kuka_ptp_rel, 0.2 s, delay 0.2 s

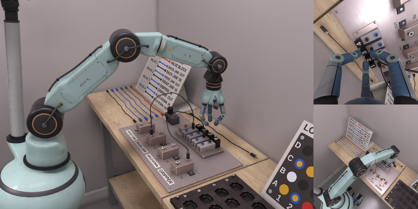R joints 24 38 66 4 69 -138, 550 -244 133, 0 0 -100, -39 92 0, 25, tips 0 -21 147, 18 10 146, -18 11 146. Torso joints 255. Camera -279 -1015 755, 53 73 -44, 81 -59 -2

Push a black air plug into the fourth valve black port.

PTP_REL {A1 0.48, A2 0.94, A3 -2.04, A4 0.06, A5 1.20, A6 -1.34}
GRIP(25.2)
